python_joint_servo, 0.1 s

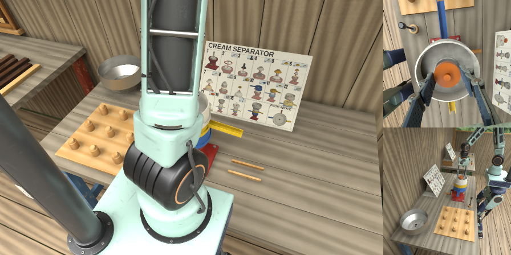R joints 18 14 42 127 -14 43 -66, 373 125 284, 1 0 -100, 99 15 1, 55. Torso joints 408. Base. Camera -175 -155 815, 61 30 -73, 37 -92 -7
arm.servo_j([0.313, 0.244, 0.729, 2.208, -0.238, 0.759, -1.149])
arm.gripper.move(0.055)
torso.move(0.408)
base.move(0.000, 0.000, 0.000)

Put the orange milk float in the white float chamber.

arm.servo_j([0.293, 0.273, 0.714, 2.199, -0.269, 0.758, -1.124])
arm.gripper.move(0.047)
